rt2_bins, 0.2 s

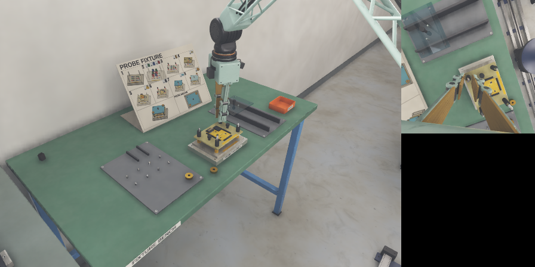R 898 -262 103, 0 0 -100, -87 49 0, 24. Base. Camera 277 534 710, 55 -60 -57, -73 -68 1

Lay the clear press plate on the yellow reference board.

0 130 124 150 128 128 128 220 128 128 128
